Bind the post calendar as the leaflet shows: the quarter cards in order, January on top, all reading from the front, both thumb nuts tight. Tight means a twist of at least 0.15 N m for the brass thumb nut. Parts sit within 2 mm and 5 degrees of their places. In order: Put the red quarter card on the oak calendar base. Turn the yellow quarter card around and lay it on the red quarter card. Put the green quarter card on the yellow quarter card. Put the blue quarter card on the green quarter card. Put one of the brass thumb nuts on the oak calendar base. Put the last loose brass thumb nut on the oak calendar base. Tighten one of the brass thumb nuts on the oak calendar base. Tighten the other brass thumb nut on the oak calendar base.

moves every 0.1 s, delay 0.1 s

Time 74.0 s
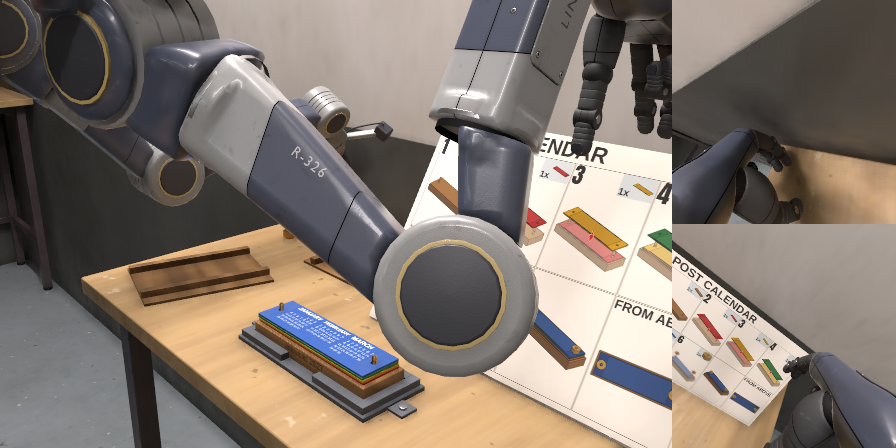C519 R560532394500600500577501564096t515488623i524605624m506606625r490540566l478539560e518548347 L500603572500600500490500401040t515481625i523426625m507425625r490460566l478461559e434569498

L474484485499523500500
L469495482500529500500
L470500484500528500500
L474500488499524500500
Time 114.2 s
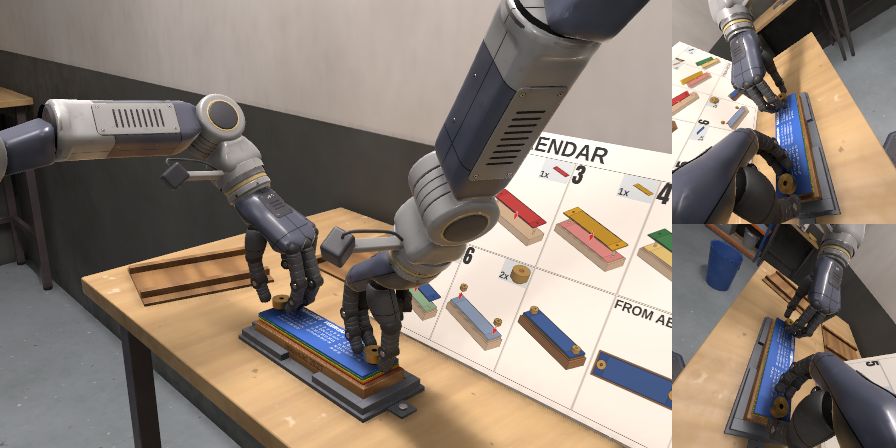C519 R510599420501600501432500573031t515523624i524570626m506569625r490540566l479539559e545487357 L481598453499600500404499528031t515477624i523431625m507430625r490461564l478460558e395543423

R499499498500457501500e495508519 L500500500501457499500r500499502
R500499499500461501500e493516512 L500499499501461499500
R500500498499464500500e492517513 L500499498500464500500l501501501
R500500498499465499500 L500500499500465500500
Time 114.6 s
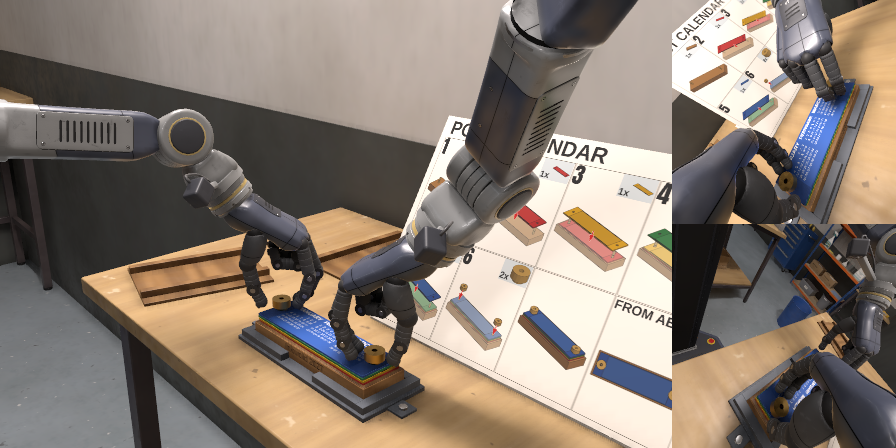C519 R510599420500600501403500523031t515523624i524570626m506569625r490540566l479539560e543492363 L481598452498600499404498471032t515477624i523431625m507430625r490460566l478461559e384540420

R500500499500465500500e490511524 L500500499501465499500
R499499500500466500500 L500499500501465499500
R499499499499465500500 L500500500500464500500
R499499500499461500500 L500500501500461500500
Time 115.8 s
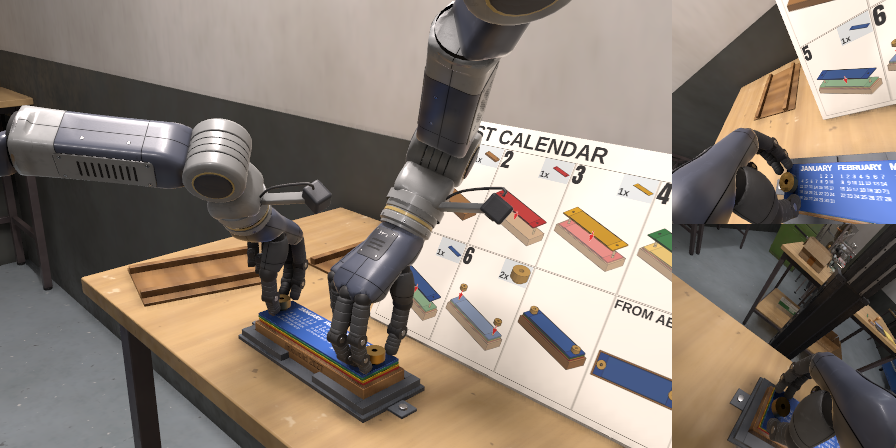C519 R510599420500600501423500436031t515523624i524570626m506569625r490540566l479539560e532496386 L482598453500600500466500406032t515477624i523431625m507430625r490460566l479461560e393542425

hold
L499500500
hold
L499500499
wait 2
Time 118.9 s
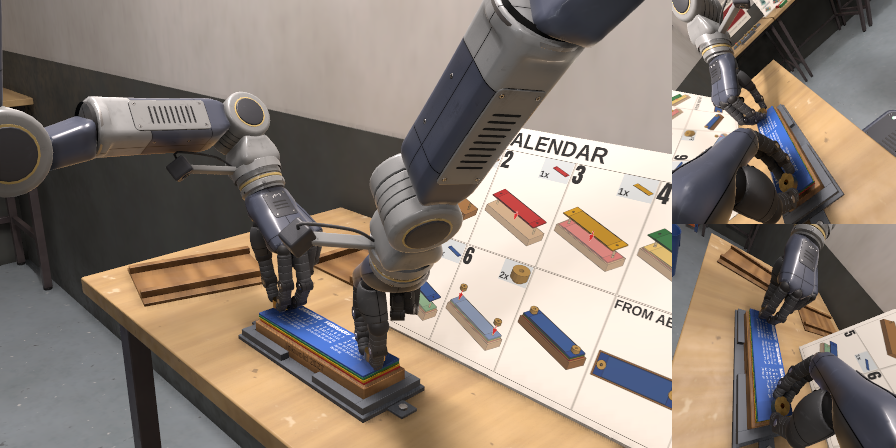C519 R510598420500600500498500600015t515531624i524560625m507563625r490543556l478541551e545490353 L481598453500600500448500585015t515469624i524440624m505439625r490457556l478458551e412543430

R500500500500522500500m499494498e494520486 L499501499501521501500
R500500500500536500500e483542471 L499501498501537500500
R501500500500549499500t502513496 L499501498500550500500
R501500500500554499500t502516495i499492497m500493497e464558488 L499501498500555501500
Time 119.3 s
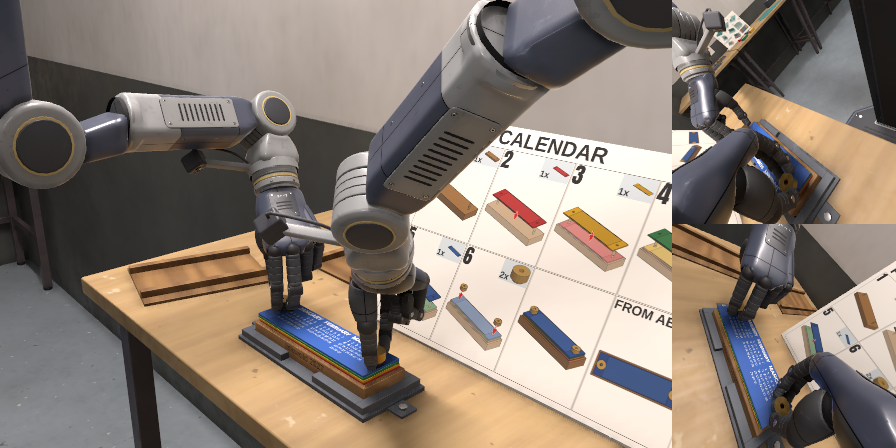C519 R510599420500600500539500592016t515530624i524560625m506562625r490543556l478541551e538506343 L481598453501600500487500599015t516470624i523440624m505439625r490457556l478458551e423541437

R502500500500556499500t502517494i498491497 L499501499501556501500
R502500500500556499500t502519494m500492497e452553509 L499501499501556501500t498481494e528487511
R501500499500549499500 L498501498501549501500
R501500498500528499500 L498501498501529501500
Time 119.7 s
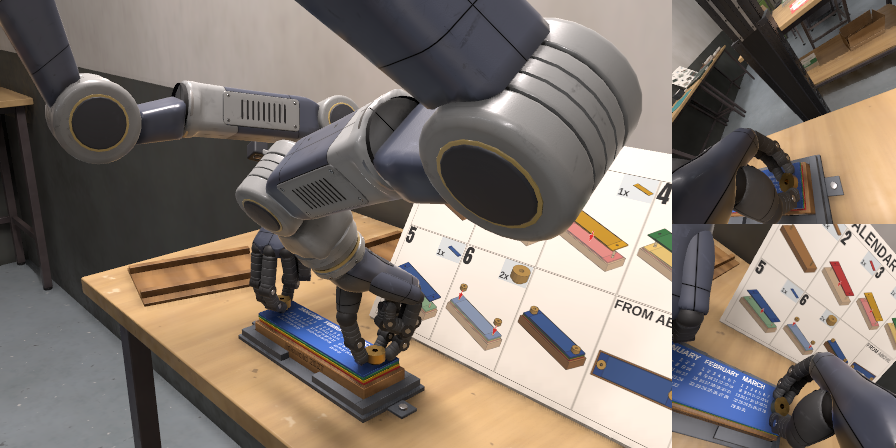C519 R510599420499600500597501525015t515530624i523559625m506561624r490543556l478541551e518528345 L481598454501600500570499572015t516470624i524440624m506440625r490457556l478458551e435536442

Rt502517495i499493498m500494498
Rt502518494i499491497m500493497
hold
Rt501512496i499495498m500496498 Lt498488496i499503499m500505498
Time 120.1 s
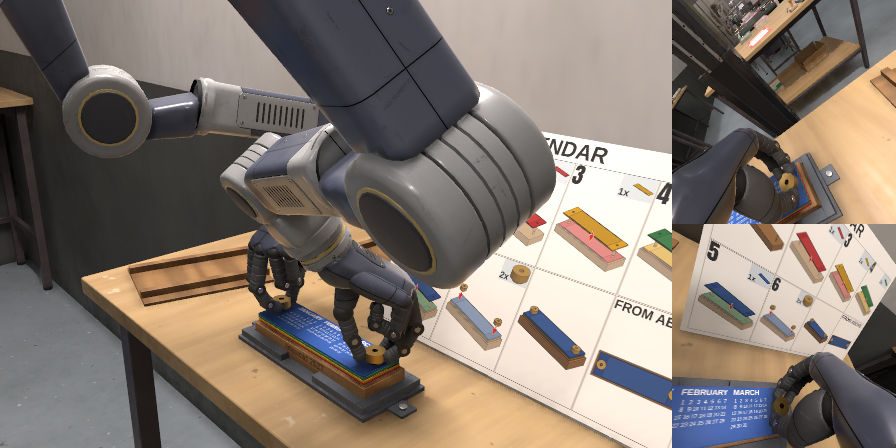C519 R510599420500600500598500518015t515530624i524559625m506561624r490543556l478541551e516530346 L481598454500600500576500565015t516470624i524440624m506440625r490457556l478458551e435536442

R501500499500498499500t500503500i499499500m500499500 L498501498500499501500t499497500i500501500m500501500
R501500499500494499500t500499500i499501500m500501500 L498501498500494501500t500501500i500499500m500499500
R501499499500483499500t500498500i500503500m500503500 L498501498501483500500t500502500i500497500m500497500
R500499499500470500500t500497500i500504500m500504500e531474493 L498501498501471500500t500503500i500496500m500496500
R499499499500457500500t499496499i500507500m500506500r500500501l500500501 L499501499501457500500t500503499i500494500m500493500r500501501l500500501
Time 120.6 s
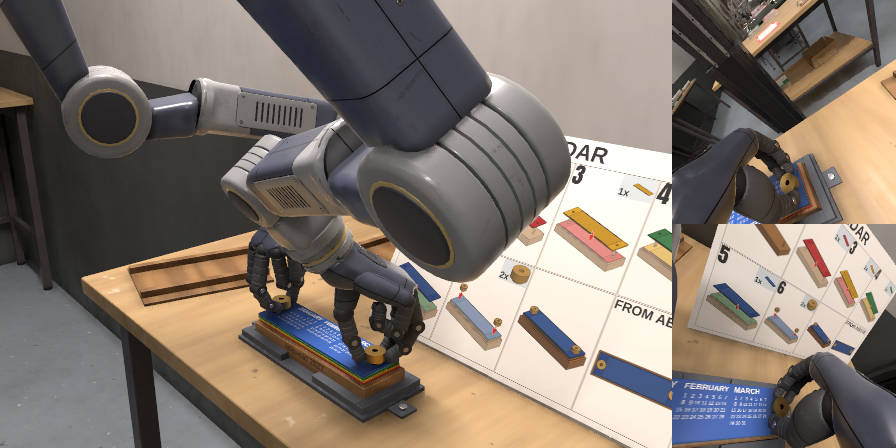C519 R511599420501600500591500541021t516527624i524562625m506564625r490543556l478541551e523524344 L481598453500600500558500582022t516474624i524437624m506437625r490457556l478458551e433537441

R499500499500447500500t499495499i500507500m500505500r500498504e546448495 L499501500501448500500t500503500i500495501r500502504l501502503
R498500499500443500500r500499504l501498505 L498500501500444500500i500496501m501495500l501502505
R496499499500443501500t500499500r500498507l500499503e535442510 L498499501500444500500r500501507l500501503
R496499498500443501500t500501501m500501501r500499505l501497504e527446518 L498499500501444500500i500498500r500501505l500501502
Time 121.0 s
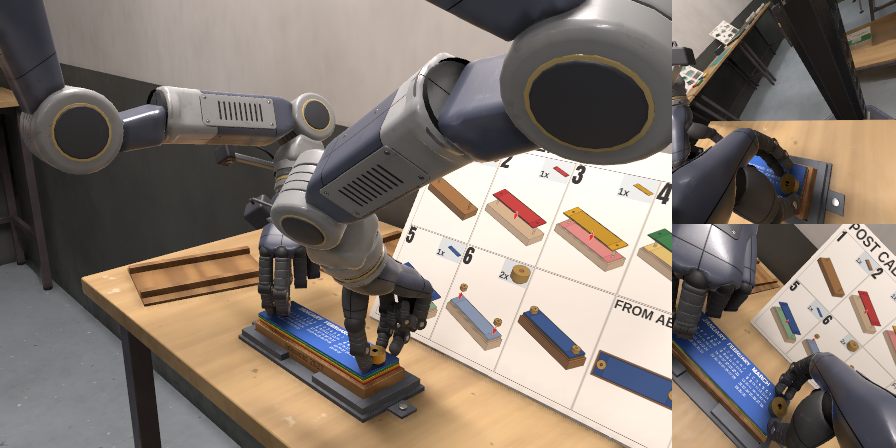C519 R511599421501600500543499590031t515522624i524569625m506569625r490541560l478540554e540502345 L481599453499600500490500599030t515477624i524432625m506431625r490459560l479460555e421542434

R497498498500442500500r500500503l501498503 L499500500501444500500t500499500r500501504l500500502
R498498497499442500500r500500502l501499503 L499500500500444499500r500500502
R499499497499444501500r500500502 L499500500501446499500r500500502l500500502
R499499496499448501500 L499500500501450499500l500500502
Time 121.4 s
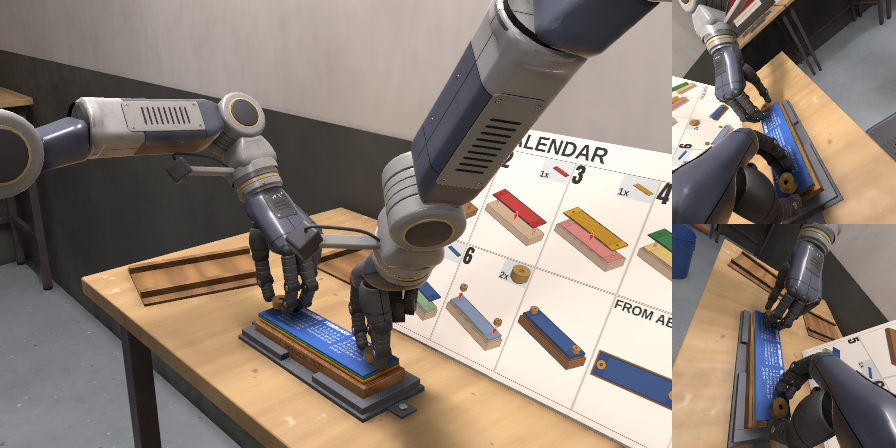C519 R510598421501600501461500592031t515524625i524569625m506570626r490541564l479538558e545488355 L481598453499600500419499558031t516476624i524430625m507430625r490460565l478460557e399543424

R499498497500452500500r500500501l500500501e498499522 L500500499501454499500
R499498498500457500500r500500501e496507517 L500500499501459499500
R500500498499462500500e493516512 L501499499501463499500l501500501
R500500498499464500500l500501501e492516515 L501498499500465500500
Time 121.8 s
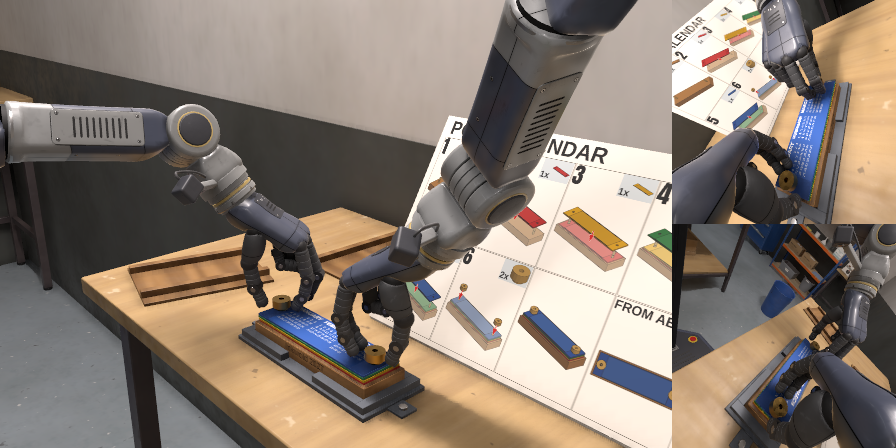C519 R510598420500600501408500540031t515524625i524569625m506570626r490540566l479538559e544490362 L481598453499600500401499488031t516476624i524430625m507430625r490460566l478460559e385541421

R500500498499465500500 L500499498500465500500
R499500499499466500500e490509526 L500500499500465500500
R499499500500466500500 L500499499500465500500
R499500499500464500500 L500499500501463500500
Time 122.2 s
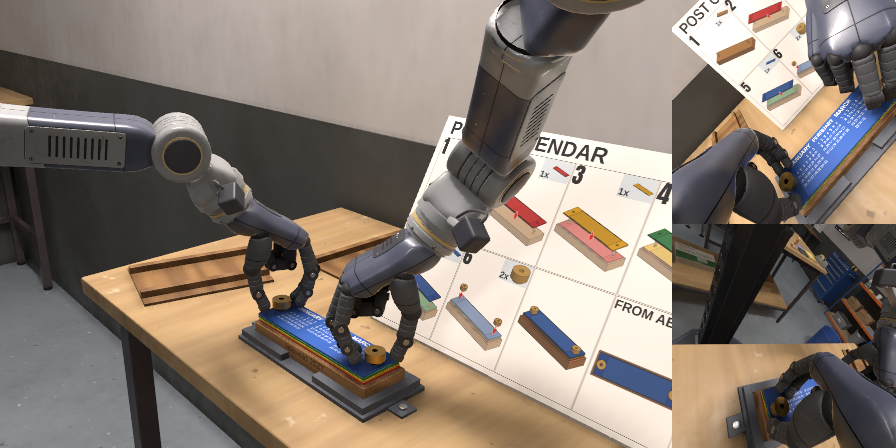C519 R510598420500600501400500494031t515524625i524569625m506570626r490540566l478539560e540494372 L482598453499600499416498445031t516476624i524430625m507430625r490460566l479460559e384541420

R500500500500460500500 L500499501501459500500
R499500500499458499500e480504536 L500499502501457500500
R499499500499471499500 L500498502501470500500
R499499500500489500500 L499499500500488500500
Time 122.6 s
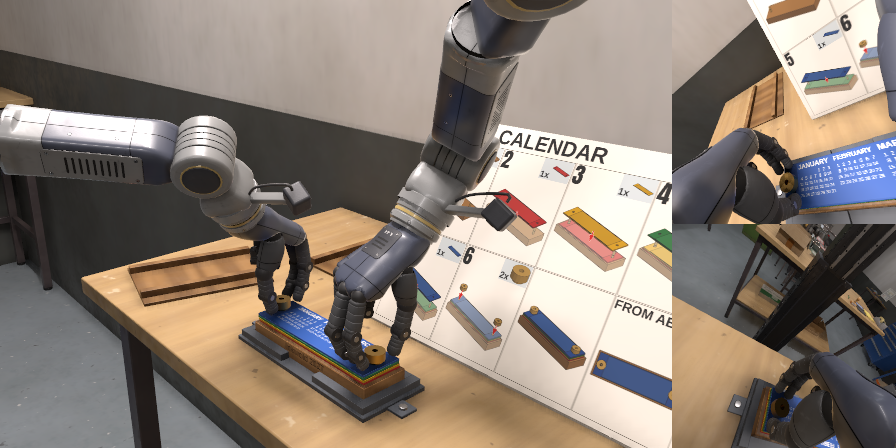C519 R510598420500600500420500440031t515524625i524569625m506570626r490540566l478539560e533495385 L482598454500600500461500408031t516476624i524430625m507430625r490460566l479460559e393542425

L499500499
R499500498 L499500498500500500500
L499499499
hold
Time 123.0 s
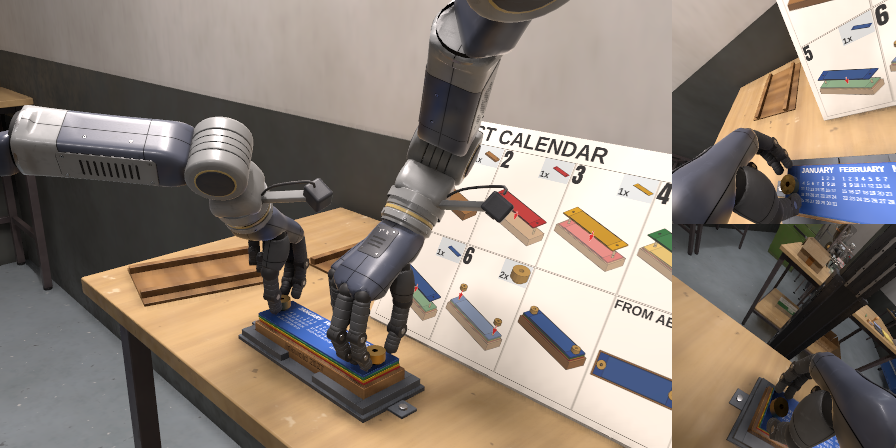C519 R510598420500600501423500436031t515524625i524569625m506570626r490540566l478539560e533495386 L482598454500600500466500406031t516476624i524430625m507430625r490460566l479460559e393543425

hold
R499499500500501500500t500506500i500496501m500495500 L499501499500501500500t499495500i500504500m500505500
R499499500500502499500 L500501498500502500500
R499499500500502499500t500506500i500495500m500494500 L499501498500503500500t500495500i500504500
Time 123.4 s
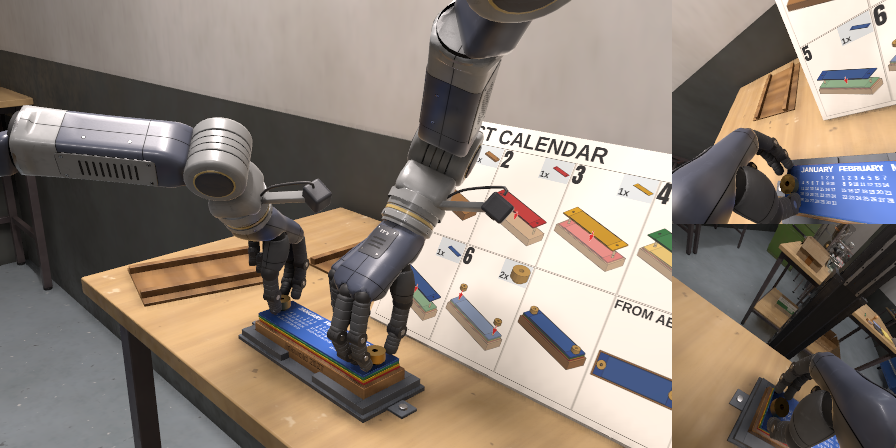C519 R510598420500600500422500438024t515528625i524567626m506566626r490540566l478539560e533495385 L482598454500600499464499407025t515473624i524433625m507434625r490460566l479460559e393543425

R499500499500503500500m500498500 L499500499500503500500t500498500i500504500m500505500
R499500499500504500500t500505498i499497499m500498499r500500499l500500499 L499500500500503500500t500501500i500504500
R499500499500506500500t501512496i499494498m500496497r500500497l500500497 L500500500500505500500i500504500
R499500499500513500500t502519493i499491497m500492496l501500497 L499500499500513500500t501492498i500501499m500502499r500500499
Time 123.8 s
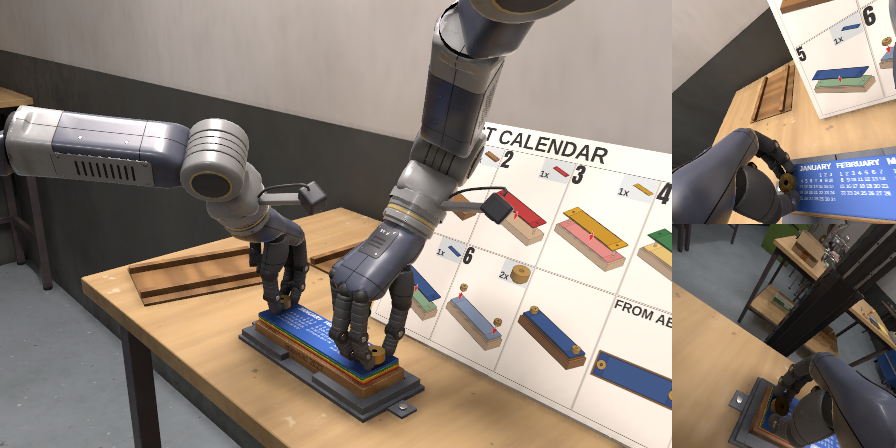C519 R510599420500600500417500445017t515531624i523562625m506564625r490540564l478539558e533495384 L483598453499600499456499410020t515473625i524438625m507438625r490460566l479460559e392542424

R499500499500522500500t502518494r500500497 L498500498500522500500t501483496i499504499m499504498r500500497l500500497
R498499499500529500500t502514496i499494499r500500497l501501498 L498500498500530500500t502478493i499506497m499507496
R498499499501534500500t501510497i499496499m500494498l501501498 L499500498500535499500t500482494r500500497
R499500499501537500500t501511497r500500497l500500498 L499500499500537499500t500483494i499508497m500510496r500500497l501500498
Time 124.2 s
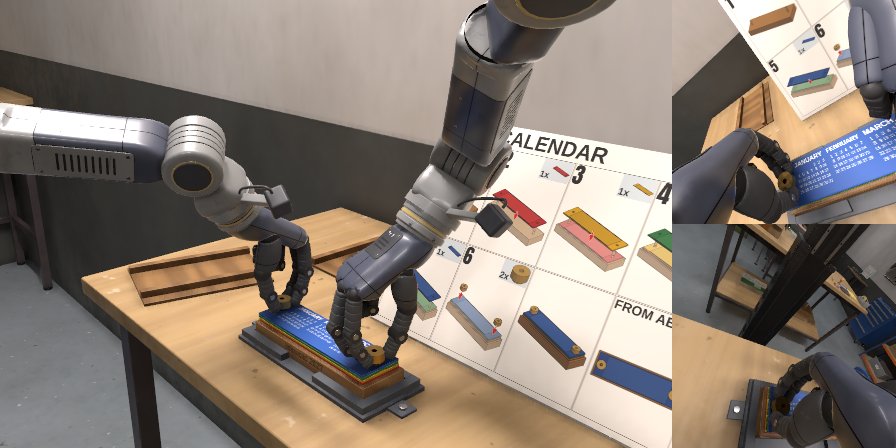C519 R510599420501600500401501488016t515531624i524561625m506564625r490540561l479540555e538496373 L482599453499600499421499439015t517467624i524439624m505436625r490460563l479460556e385540420

R499500500500536500500r500500497l500500498 L499499499500536500500t499484495m500511496l501499498
R499499500500535500500l500500498 L499500499500535500500i499507498r500500497l501499498
R499499500501535500500r500501497l500501498 L499500499500535499500r500500497l500500498
R499500500501536500500 L498500499500537499500
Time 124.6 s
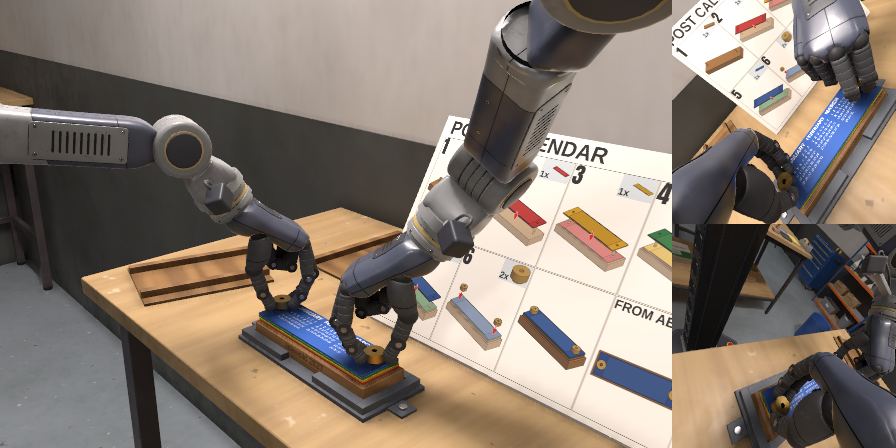C519 R510599420500600500406500535016t515531624i524561625m506564625r490540559l479540553e542495359 L482599453499600500402499481014t516468624i524440624m506437625r490460560l479460554e385540421

R499499500500538500500 L499500499500539500500t499483494r500499497l500500498
R499499500500540500500r500501499l500501498 L499500498500541500500
R500499501501543500500 L499500498500544500500
R499499502501546500500t502513497i499495499m499493498 L499500499499547500500t499483494i499505499r499499499l500499499
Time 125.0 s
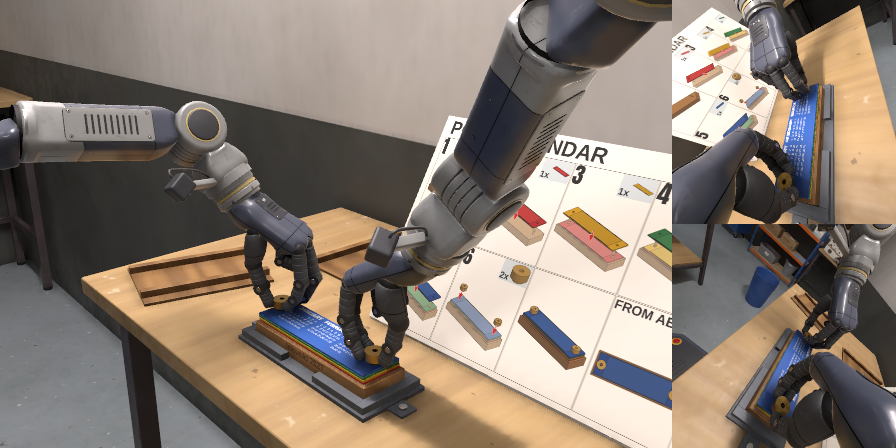C519 R510599420500600500443500582016t515531624i524561625m506564625r490542557l478542551e545492350 L481599453499600501409499541014t516468624i524440624m505437625r490459557l479460552e396543424

R499499502501539500500t502515495i499494498m499492497r499501499e504485516 L499499499499540500500
R500499501501526499500t503518494i499494498e501496508 L499499499499527500500
R500499500500519499500e499504500 L499499499500520500500r500498499l500499499
R500499500500518499500t502518494m500492497 L500499499500518500500
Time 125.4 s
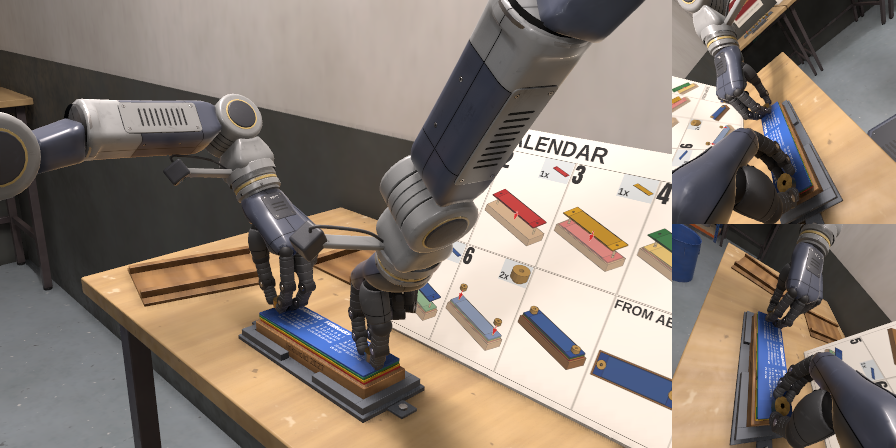C519 R510599420500600500489500599015t516532624i524561625m505563625r490543556l478542551e545489353 L481599453500600500440500580014t516469624i523441624m505438625r490458556l478458551e409544428

R500500500500517499500t501516495e497509498 L500499499500518500500
R500500500500517499500t500511497i499496499m500495498 L500499499501518500500
R501499501500524500500e492523484 L500500499501525501500t498481494m500509497
R501499501501540500500e481545471 L500500498501540501500
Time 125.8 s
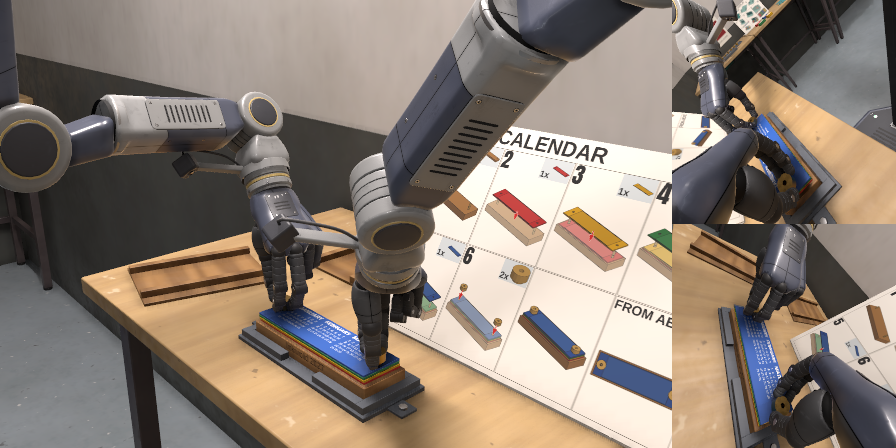C519 R510599420500600500517500599016t516531624i524561625m506563625r490543556l478542551e543495349 L481599453500600500464500593014t516469624i523441624m505438625r490457556l478458551e417542432

R502500500500551499500t501514496m500494498 L500500498501552500500
R502500500500555499500t501516495i499495498m500493497 L500500499500556500500
R502500500500556499500t501518494i499494498m500492497e456556501 L500500499500556501500t497481494i499501499m501506497
R503500500500556499500 L500500498501556501500t497483494
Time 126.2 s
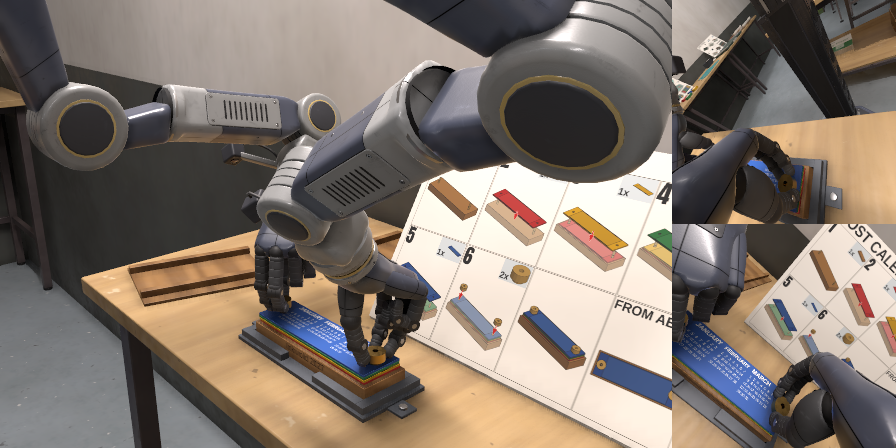C519 R510599421500600500583500556015t515531624i524560624m506562625r490543556l478542551e528519343 L481599454501600500542500591015t516470624i523441624m506439625r490457556l478458551e431538440

R502500498500545499500t501519494i499493498m500491497 L499500498501546501500
R501500497500523499500i499494498m500492497 L499500498501524501500t496482494
R501500497500507499500 Lt497481494i500504499m499508497
hold
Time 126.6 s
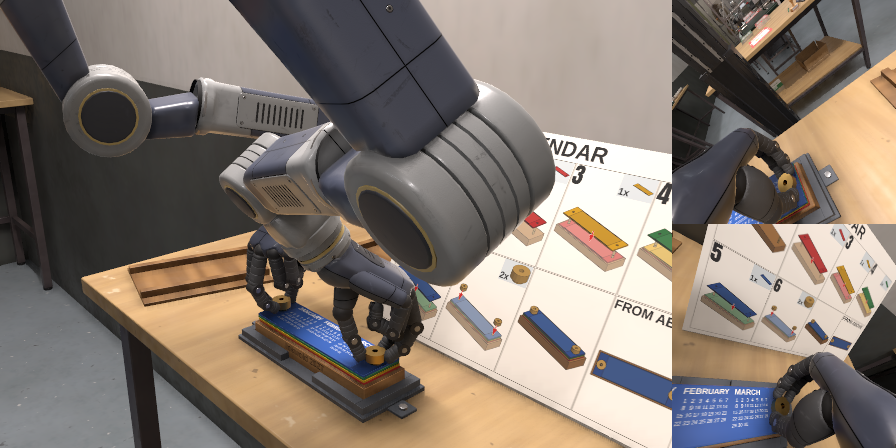C519 R510599421500600500598500518015t515531624i524560624m506563625r490543556l478542551e516530346 L481599454500600500576500566015t516469624i523440624m507438625r490457556l478458551e435535442

Lm499509496
Rt500511497i499496499m500495498 Lt498489497i499502499m500505498
R502500498500498500500t500501500i500499500m500499500 L500499496501499500500t500499500i499500500m500501500
R503500498500491500500t500499500i500501500m500501500e512492499 L500499496501492500500t500501500i500498500m501499500
R502500498500480499500t500498500i500503500m500503500 L500500496501481500500t499502500i500497500m500497500
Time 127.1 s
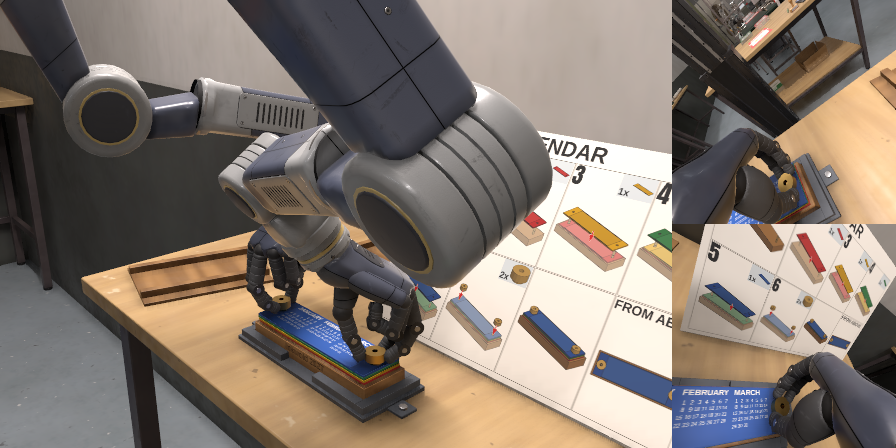C519 R511599420500600500597500522018t516529625i524560625m506563625r490543556l478542551e518529346 L481598454500600500572500569018t517472625i523439624m506438625r490457556l478458551e435536442

R501500498500468499500t499498500i500504500m500505500 L500500498501468500500t499502499i500496500m500495500
R500500499500454500500t499496499i500507500m500506500r500499502l500499501e542457492 L499500499501455500500t498503499i500495500m500494500r500501502l500501501
R499500499500446500500t499496499i500506500r500499504l500499504 L498500499500447500500t498503499i500495501m500495500r500502504l500502504
R497499498500443500500t499497499i500505500l501498506e541442503 L498501500500444500500t499503500i500496501r500501503l501503504
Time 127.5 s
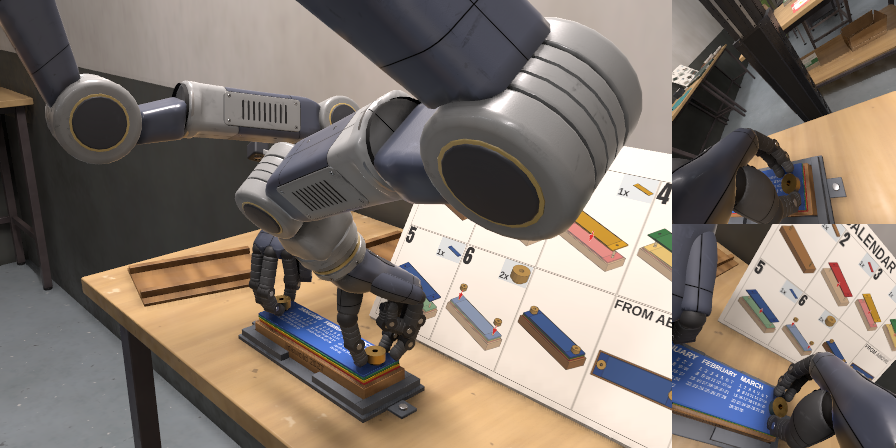C519 R511599420501600500574499568027t516525624i524566625m506568625r490542557l478541551e533513343 L481598453500600500528500596027t515475624i524435624m506432625r490458557l478458551e427539438

R496499498499442501500t499498500r500499506l500500504 L498501501501444500500i500497501r500501506l501502505
R496499498499442501500t499500501i499501501l500500502 L498500501501444500500t500500501l500500503
R497499498500443501500t500501501r500499505l500500502 L498500500500444500500t500499500i500498500l500500503
R497499497500442501500r500500502 L499500500500444499500i500499500r500500502
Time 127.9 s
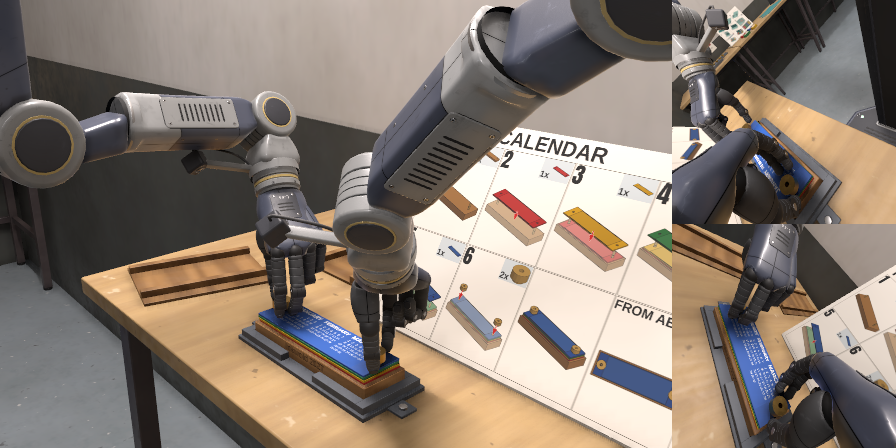C519 R511599421501600500488500599031t515523625i524569625m506569625r490540564l478540556e544492349 L481599453499600500438499578031t515477625i524431625m506430625r490459563l478460557e410543428

R498499497500444501500r500500502 L500499500501446499500r500500502l501500502
R499500497499449500500l501500501e500493524 L500499500501450500500r500500502
R500499497499453500500i500501500 L500500499501454500500
R500499498499458500500l500500501e495510517 L500500499501459499500r500501501l500500501
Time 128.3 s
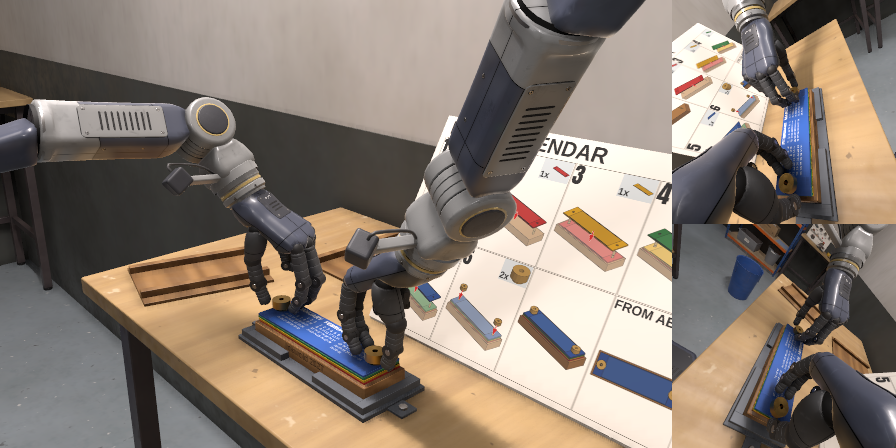C519 R510599420501600501427500569030t515524625i523569626m506569625r490540566l478540558e545488360 L481599453498600499402498521031t515476624i524430625m506430625r490459565l479461559e390542422

R499499499500462501500e493517511 L500499499501463499500
R499501497499465500500l500499501e491517516 L500499499501465499500
R500500498499466500500 L500500498501466500500
R500499500500465500500e489509527 L500500498500465500500
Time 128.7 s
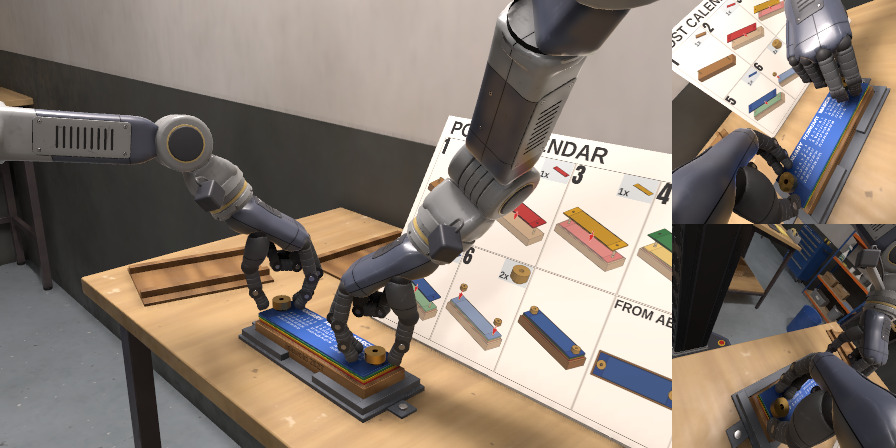C519 R510599420500600501402500518031t515524625i523570626m506569625r490540566l478539559e541493367 L482599453499600499406499466031t515476624i524430625m506430625r490460566l479461559e384540420

R499499500500465500500 L500500500500465500500
R499499500499463499500 L500499501501463500500
R499500500499459499500 L500499501501458500500
R499500500500460500500e482504532 L499499502501458499500
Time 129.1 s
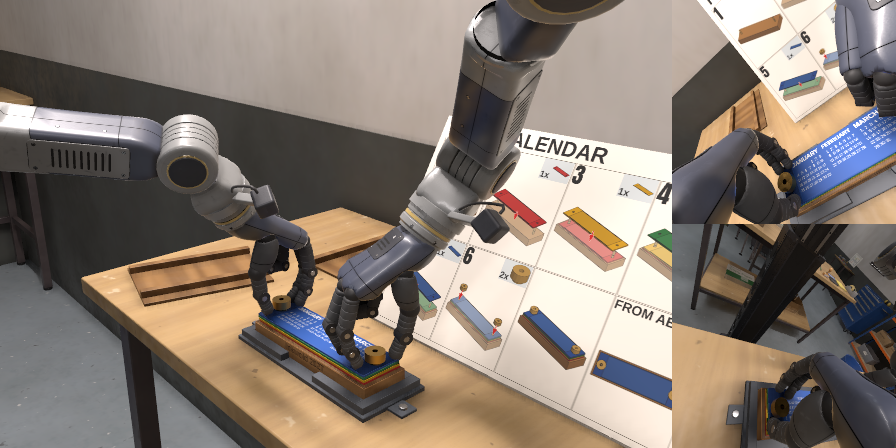C519 R510599420500600500411500455031t515524625i523570626m506569625r490540566l478539559e535495381 L482599453499600499445499417031t515476624i524430625m506430625r490460566l479461560e389541422

R499499500500475500500 L499499502501474499500
L500499500500491500500
hold
R499500498500500500500 L499500498
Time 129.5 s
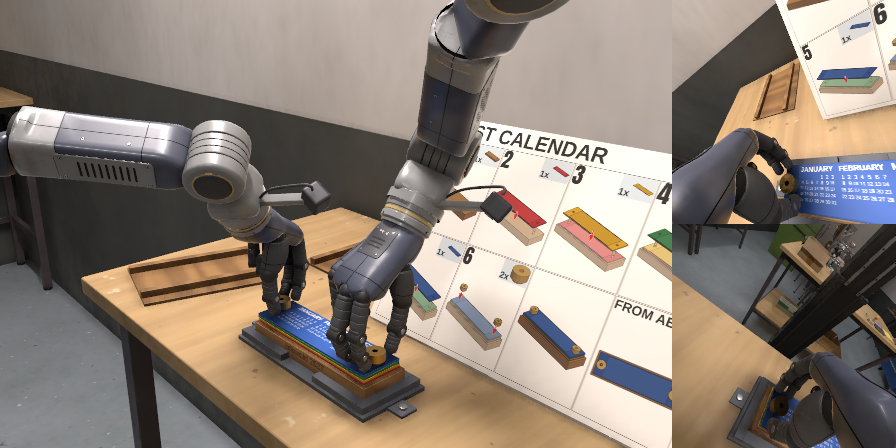C519 R510598420500600500423500436031t515524625i523570626m506569625r490540566l478539559e532495386 L483598454500600500466500406031t515476624i524430625m506430625r490460566l479461560e393543425

hold
hold
R499499500500501500500t500505500i500495500m501497501 L499500499500501500500t500496500i500504500m500504500
R499499500500502500500t500506500i500494500m501496501 L499500499500502500500m500505500
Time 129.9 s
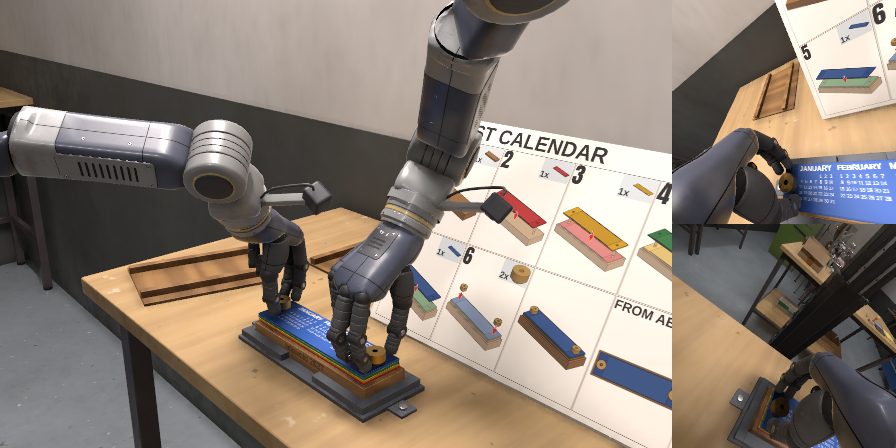C519 R510599420500600500422500437027t515526625i523568626m506568625r490540566l478539559e532495386 L482599453500600499465499407028t515475624i524432625m506432625r490460566l479461560e393542425

R499500499500503500500t500506500i500494500m500495500 L499500499500503500500t500496500i500505500
R499500499500503500500t500505500i500495500m500494500 L499500499500503500500t500496500i500505500m500505500
R499499499500504500500t500505499i500498499m500498499 L499499499500503500500t500496500i500505500m500504500
R499499499500506500500t501511497i500496498m500496498r500500498l501500498 L500499499500505500500t500496500
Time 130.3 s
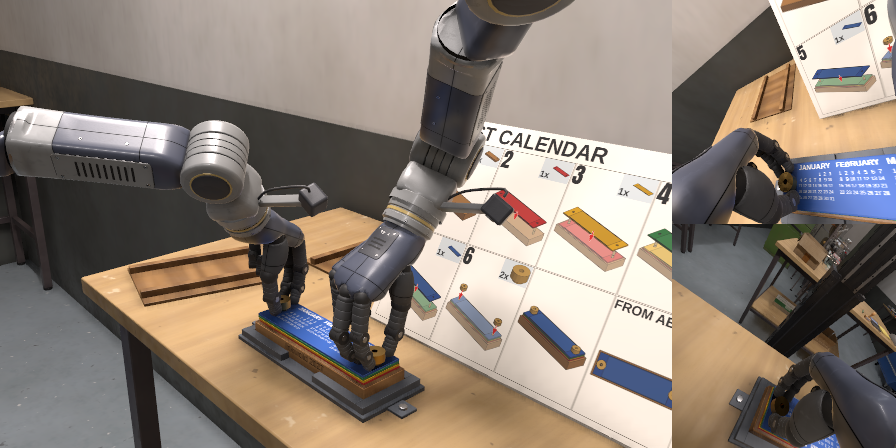C519 R510599420500600500419500442018t515530625i523563625m507564626r490540566l478539559e533496385 L482599453499600499460499408019t515471624i524438625m506436626r490460566l479461560e392542424

R499499500500513500500t502516494i499494497m499494496r500500497 L500499499500513500500t500498499i500501499m500502499
R498499500500522500500m499493497l501501497 L499499499500522500500t501492498i499503499m500504498r500499498l500500498
R498499499500530500500i499494498m499492497r500500497 L499500498500530500500t501486496i499506498m500507497r500500497
R499499499501534500500t501515495i499492498m500492497r500500497l501501498 L499499498500535500500t501484495i499507498m499508497l501500497
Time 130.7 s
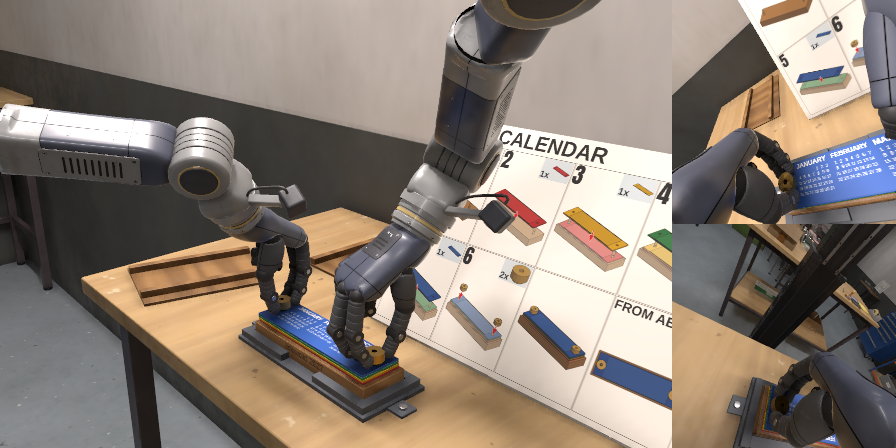C519 R510599420500600500403500475016t515532624i524562624m506563624r490540562l479540556e537496377 L482599453498600499430498429016t515469624i523439625m506437625r490460564l478461558e387541421

R499499499501536500500l500500498 L499499498500537499500t501484495r500500497e488497498
R499499500500536500500t501516495r500500497l500500498 L499499499500536499500t501483494i499507497m500509496r500500497l501499498
R499499500500535500500l500500498 L499499499500535500500l501499498
R499499500501535500500t502517495m500492497r500501497l500501498 L500499500500535500500t501483494i499509497m500510496r500500497l500500498
